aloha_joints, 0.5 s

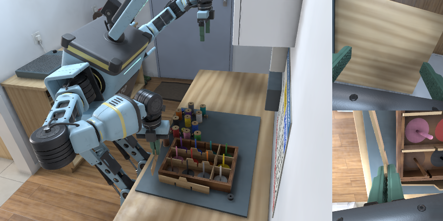R joints 126 70 -98 135 -87 89 -36, 361 -292 95, 1 0 -100, 98 18 1, 3. L joints 153 64 -94 109 -64 112 -130, 400 344 309, 0 0 -100, 0 100 0, 110. Torso joints 415. Base. Camera 700 -957 751, -33 77 -55, 94 33 -9
[2.668, 1.123, -1.637, 1.906, -1.115, 1.959, -2.277, 1.00, 2.203, 1.226, -1.716, 2.355, -1.519, 1.546, -0.628, 0.03, 0.415, 0.000, 0.000, 0.000]

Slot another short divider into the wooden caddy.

[2.667, 1.123, -1.637, 1.909, -1.114, 1.958, -2.275, 1.00, 2.196, 0.965, -1.660, 2.059, -1.461, 1.574, -0.493, 0.00, 0.415, 0.000, 0.000, 0.000]
